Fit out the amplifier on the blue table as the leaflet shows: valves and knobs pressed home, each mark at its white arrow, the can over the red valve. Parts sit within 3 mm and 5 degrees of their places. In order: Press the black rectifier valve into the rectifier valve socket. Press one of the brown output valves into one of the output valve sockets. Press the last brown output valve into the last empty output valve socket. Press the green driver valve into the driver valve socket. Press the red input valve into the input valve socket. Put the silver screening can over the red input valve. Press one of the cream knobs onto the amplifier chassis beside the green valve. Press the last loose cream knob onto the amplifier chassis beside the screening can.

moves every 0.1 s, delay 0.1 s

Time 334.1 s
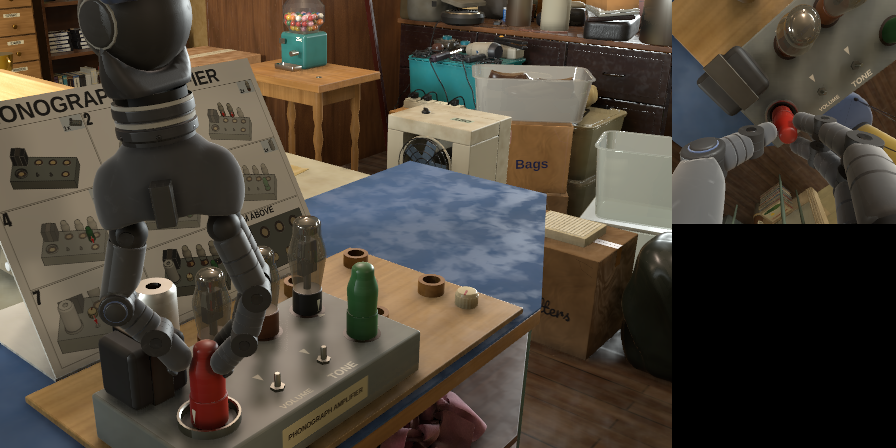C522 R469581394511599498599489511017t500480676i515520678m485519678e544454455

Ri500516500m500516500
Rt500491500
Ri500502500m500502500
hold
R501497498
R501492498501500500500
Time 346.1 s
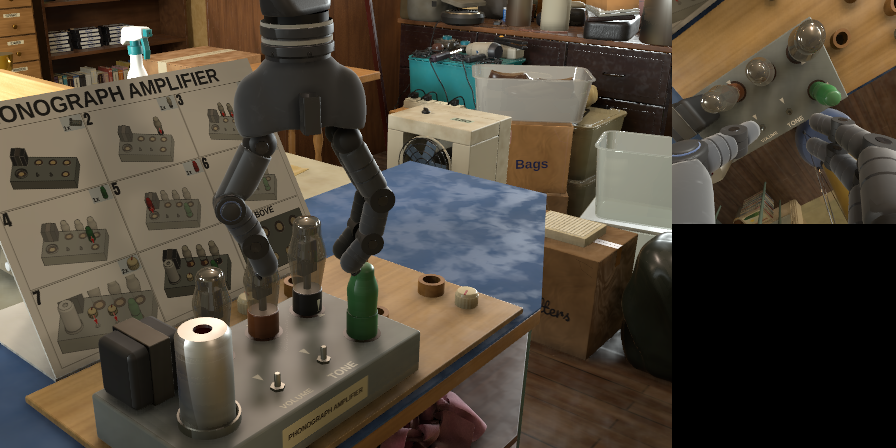C522 R494570421503600501597497524054t500461677i515538678m485538678e575443479

R534505536501498499500e535504527
R534505536501498499500e536505526
R533505537500498499500e538505526
R532505538500498500500e539506525
R532505538501497500500e539507523
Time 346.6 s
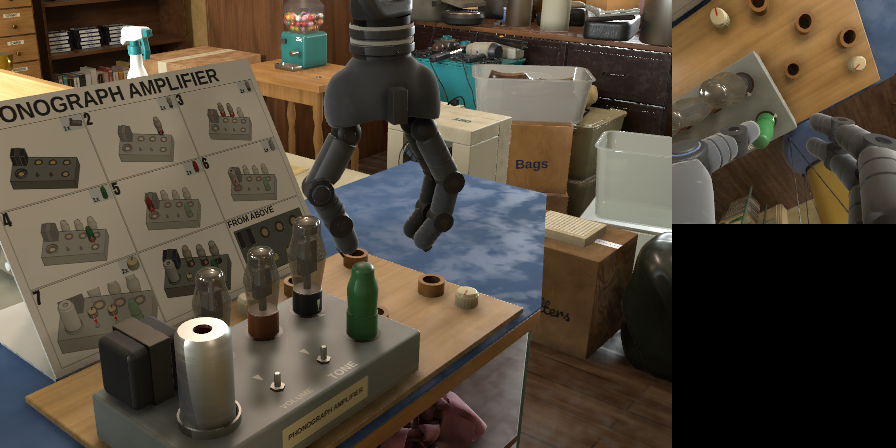C522 R511573440503600500596497527054t500461677i515538678m485538678e592445490

R532504537501497499500e539507521
R533505536500498499500e540508520
R533506535500498499500
R531512533501498499500
R527522529501498500500
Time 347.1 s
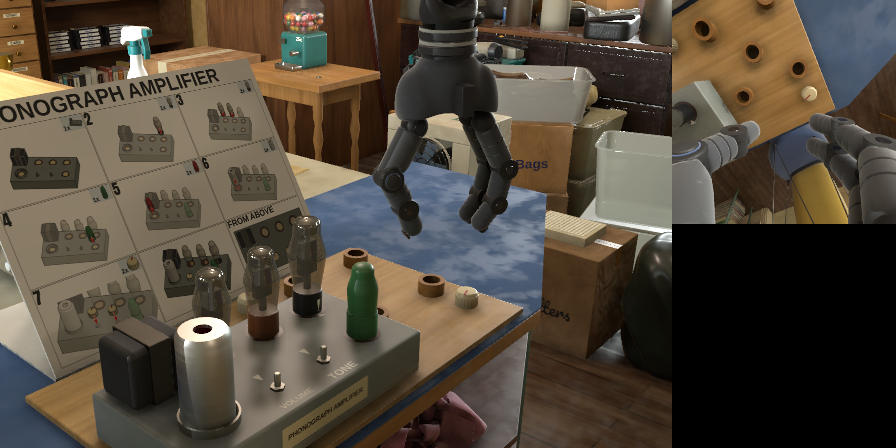C522 R529577460503600500595497532054t500461677i515538678m485538678e615449502

R520530520e516520514
R511533511
R504528504
R501520501e498521509
R501510499e500517507
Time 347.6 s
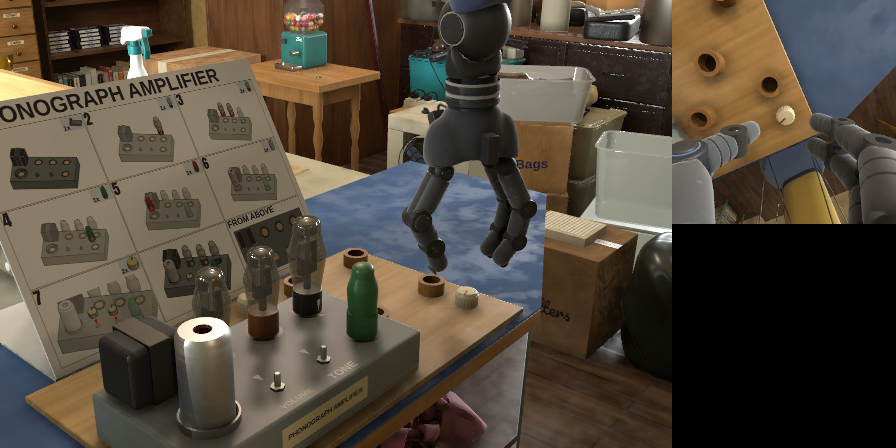C522 R537593469504600501594496533054t500461677i515538678m485538678e622458508

hold
R500499498
hold
hold
hold
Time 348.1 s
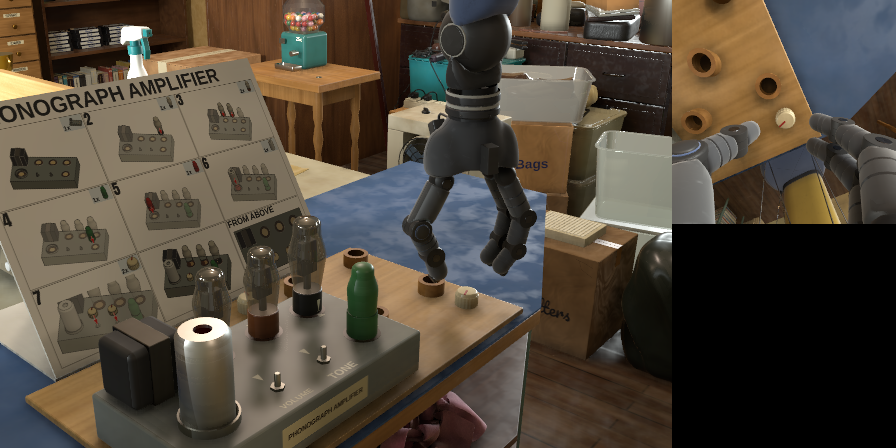C522 R537595469503600501594496533054t500461677i515538678m485538678e622462510

R500502500t500505500i500495500m500495500
R500505500t500504500i500498500m500498500
R500506500t500508498i500493498m500494499
R500506500t500503500i500497500m500497500
R500506499t500504500i500495500m500496500
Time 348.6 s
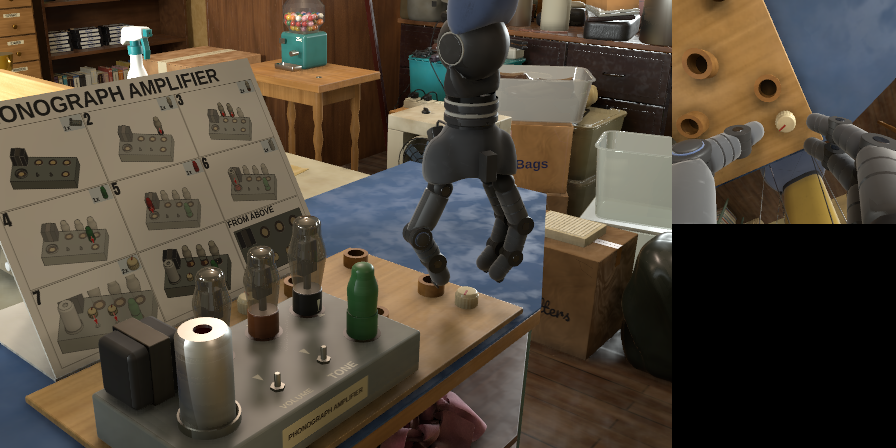C522 R537598469504600501594496533042t500468676i515532677m485533677e621464510

R499507499t500503501m500496501
R499510499t500504500i500496500m500496500
R500512499m500498500
R501511499t500513496i500489497m500490497
R501509499t500501500i500498500m500498500e501515506
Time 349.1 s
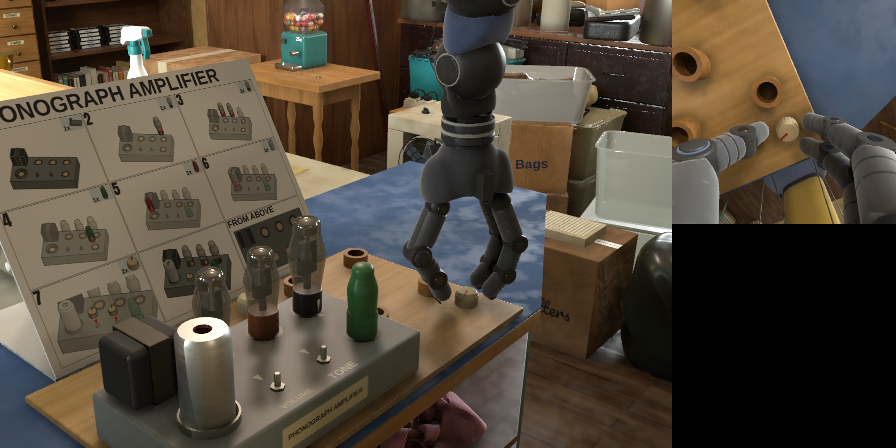C522 R536603469504600501594496533034t500472676i515528678m485529678e619467511

Rt500505499i500496499m500495499e501513505
Rt500494502i500504501m500503501
R500500499t500494502i500503501m500502501
Rt500493502
Rt500499502i500498501m500497501
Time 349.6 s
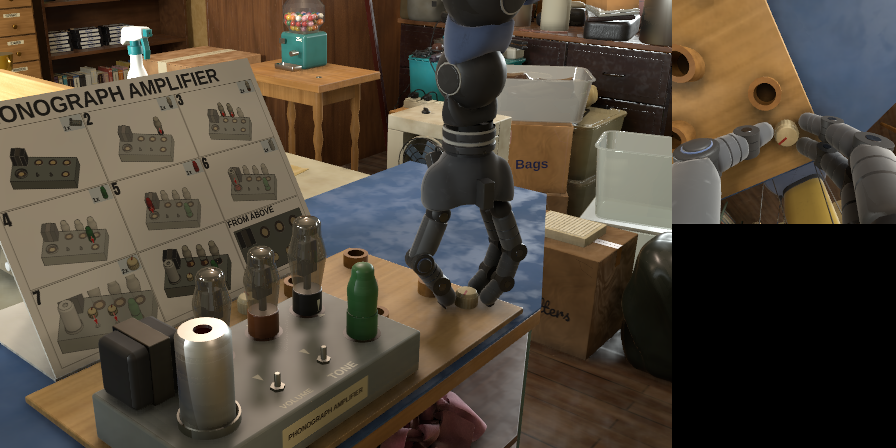C522 R537605470503600501594497533028t500476675i515527678m485526678e620470513

Rt500501501i500496500m500495500
R500500498500500499500t500502501i500495500m500495500
Rt500503501i500495500m500495500
Ri500495500m500495500
Rt500503501i500495500m500495500
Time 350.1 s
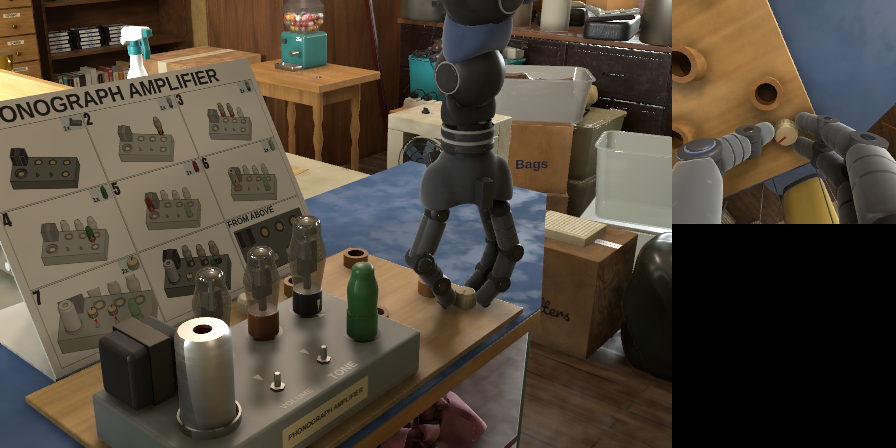C522 R536605469503600501594497533020t500478676i515521678m485520678e619470513

Rt500499500i500495500m500499500
Ri500495500
Ri500499500
Rt500512496i500493497m500490496
R500500498t500523491i500486494m500482493
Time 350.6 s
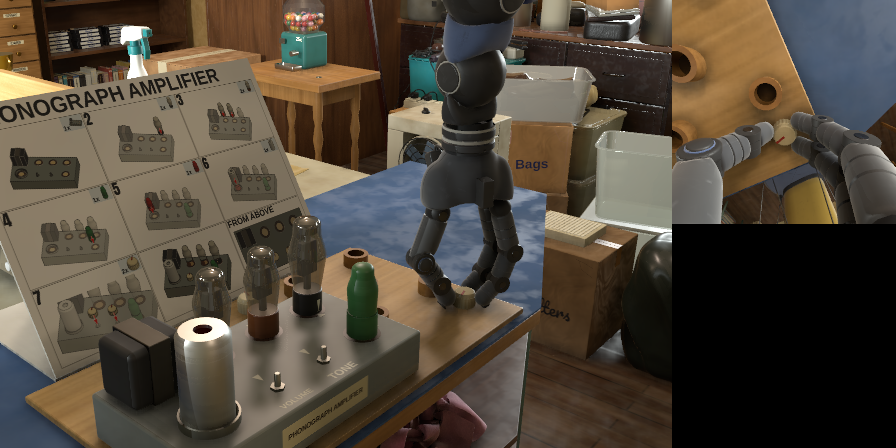C522 R536605469503600501594497533019t500477676i515517678m485520678e620470513

R500495499t500531485i500479490m500476489
R500486498t500529486
R499472497t500527487m500475490
R497461495i500482492m500475489
R493459490500506500500e502479491
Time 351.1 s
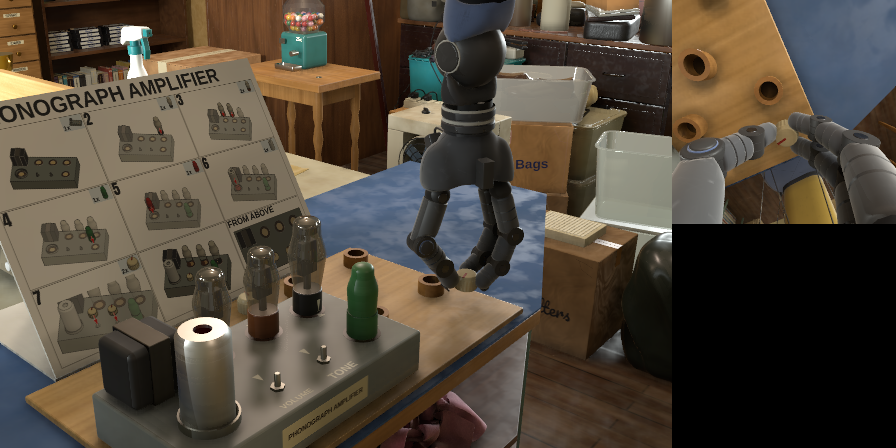C522 R536597469504600501594496533013t500481675i515514676m485519678e621467512

R488462483500513500500
R484470478500522499500
R481478475500529499500
R478484472500532500500e476494491
R477486469500532500500
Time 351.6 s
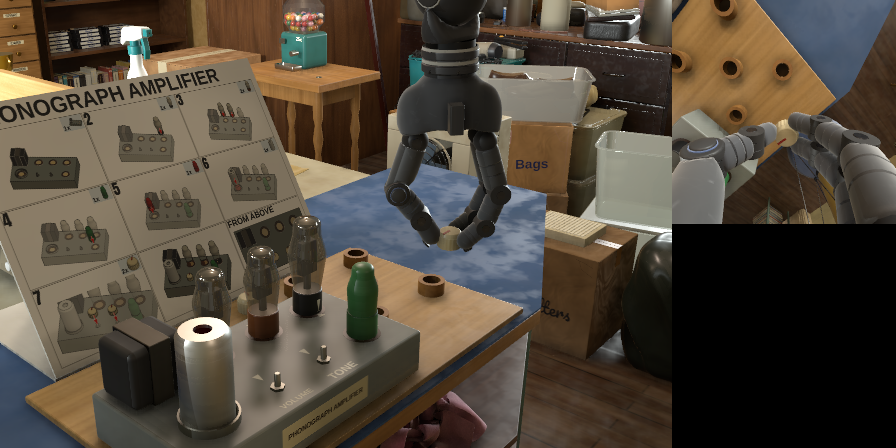C522 R526580458504600499599496490012t500481675i515514676m485519678e613457506

R476486468500532500500
R477487469500533500500
R477487469500533500500e476499490
R477488468499532500500e475499489
R476487466499532500500e474500488
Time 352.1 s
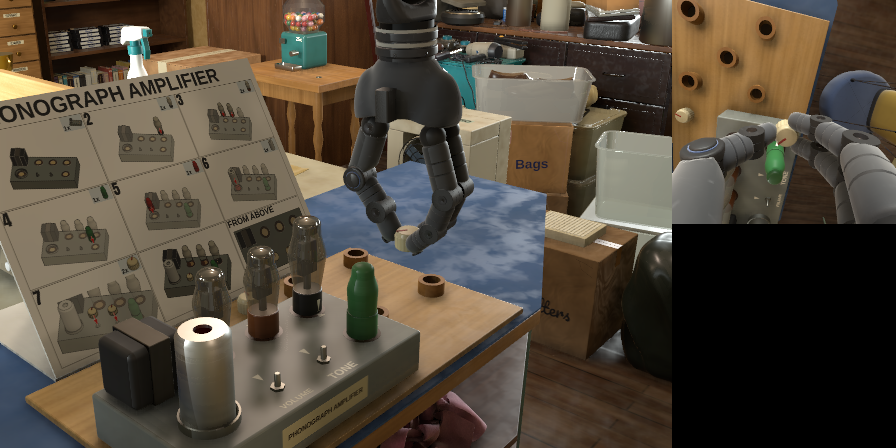C522 R513574441503600497576496435012t500481675i515514676m485519678e598455499

R475487466500532500500e474490482
R475487467500532500500e475484478
R476488468500533501500e477490482
R478494472500533501500e478503489
R481502476500531500500e478511493
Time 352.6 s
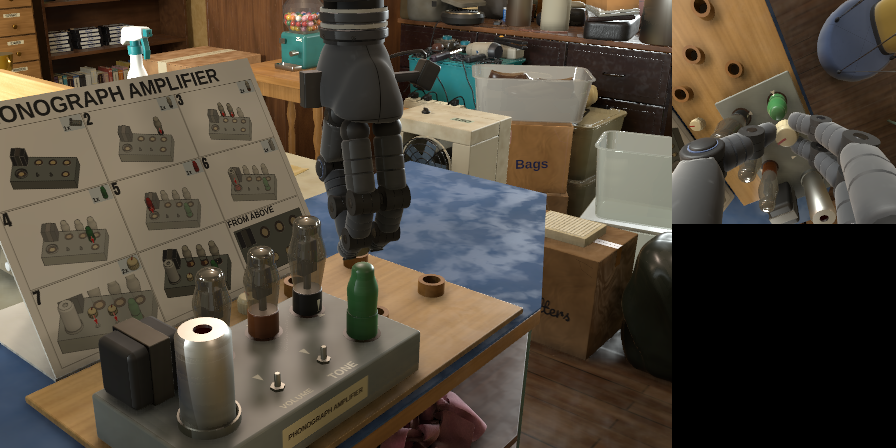C522 R499568425501600497524496403012t500481675i515514676m485519678e583450489

R485514479500522500500e478516495
R489525482500512501500e479520498
R494532488500505501500e483523502
R498534495e488523505
R500528498e493519505
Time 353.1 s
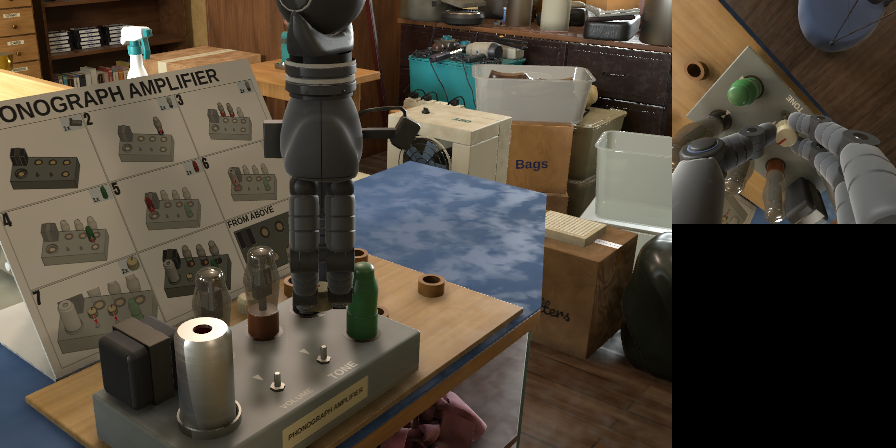C522 R494582418500600496501496400012t500481675i515513676m485519678e572460487

R501517499
R501507499t500524489i500484494
Rt500519492i500489496m500480492
Rt500518493
hold
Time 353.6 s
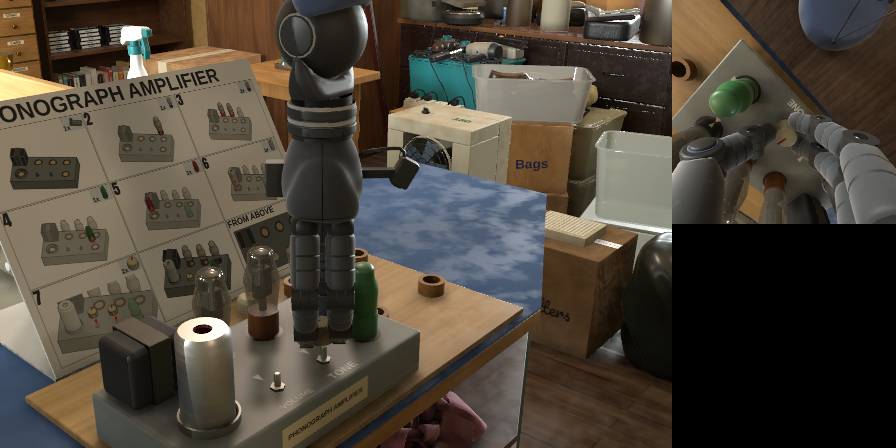C522 R494587418500600496501496400013t500481675i515514677m485519678e571463488

hold
R502500499499495502500
R503501499499490504500
R503502499500493504500
R502504499
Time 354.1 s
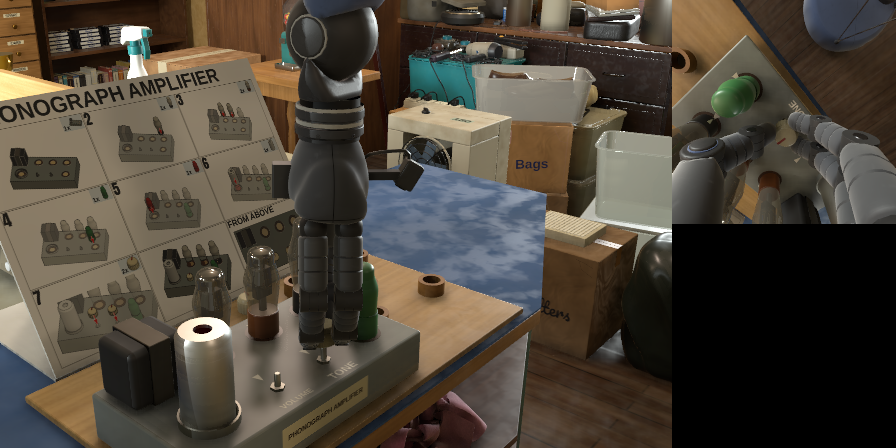C522 R495588418496600495511496401013t500480676i515514677m485518678e573464490

R501505498500500500500
R500505498
R500504499
R500505498t500521491i500488495
R500504498m500479491
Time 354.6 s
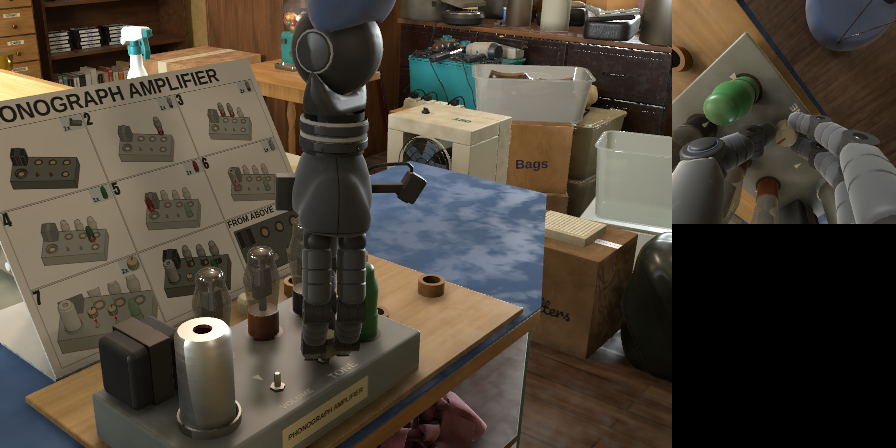C522 R495591418496600495511496401013t500480676i515514677m485518678e572466490

R500504499
R501505499
R501506498
R501507498t500523489i500486494m500477490
R500499499t500526488i500484493m500475489
